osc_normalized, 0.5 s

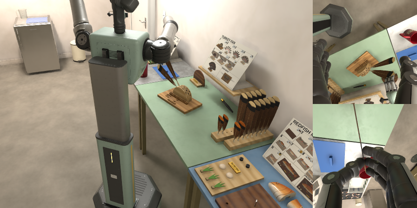R 726 -70 330, 1 24 -97, -83 55 13, 0, tips 0 -9 144, 23 5 146, 0 6 146, -23 7 146. L 479 201 563, 0 0 -100, 99 16 0, 126, tips 0 76 145, 23 -74 147, 0 -74 147, -23 -74 147. Base. Camera -1193 -636 1120, 80 26 -54, 32 -95 1

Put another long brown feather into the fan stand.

[-0.024, -0.038, -0.047, 0.000, 0.000, 0.000, 1.00, 0.000, -0.003, 0.006, 0.000, 0.000, 0.000, 0.000, 0.000, 0.000, 0.000, -0.006, -0.007, 0.000, 0.000, 0.000, 0.000, 0.000, 0.000, -1.00, 0.000, 0.000, 0.000, 0.000, 0.000, 0.000, 0.000, 0.000, 0.000, 0.000, 0.000, 0.000, 0.000, 0.000, 0.000]
